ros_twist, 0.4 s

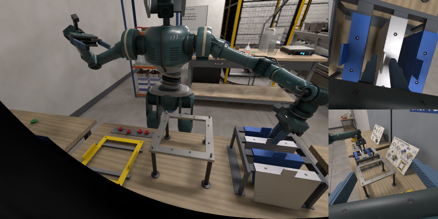R 344 -249 521, 39 89 -23, 92 -36 15, 110. L 412 528 183, 1 -30 -95, -100 -2 0, 24. Base. Camera 963 224 613, -83 -23 -52, -25 97 -4

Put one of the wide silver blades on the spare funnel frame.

right_twist: {linear: {x: 0.000, y: 0.000, z: 0.000}, angular: {x: 0.00, y: 0.00, z: 0.00}}
right_gripper: {position: 0.110}
left_twist: {linear: {x: -0.001, y: -0.001, z: -0.020}, angular: {x: 0.00, y: 0.00, z: 0.00}}
left_gripper: {position: 0.024}
cmd_vel: {linear: {x: 0.000, y: 0.000}, angular: {z: 0.000}}
